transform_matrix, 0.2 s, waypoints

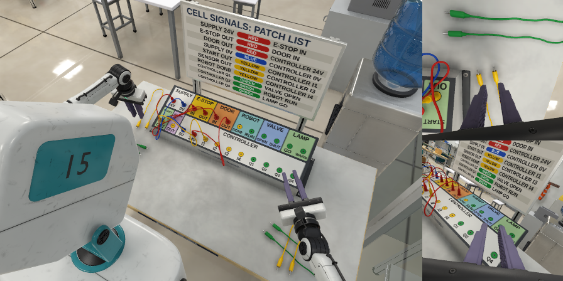R 571 -282 172, 85 49 -17, 52 -80 29, 23. L 627 415 74, 16 5 -99, -22 97 2, 23. Base. Camera 15 -272 981, 55 29 -79, 47 -88 0
right matrix: -0.003 0.524 0.852 0.571 0.333 -0.803 0.495 -0.282 0.943 0.286 -0.172 0.172; gripper: 0.023
left matrix: -0.962 -0.224 0.156 0.627 -0.219 0.974 0.053 0.415 -0.164 0.016 -0.986 0.074; gripper: 0.023
base: 0.000 0.000 0.000

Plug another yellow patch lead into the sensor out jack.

right matrix: -0.004 0.524 0.852 0.571 0.333 -0.803 0.495 -0.282 0.943 0.286 -0.172 0.172
left matrix: -0.947 -0.272 0.169 0.629 -0.267 0.962 0.051 0.430 -0.177 0.003 -0.984 0.047
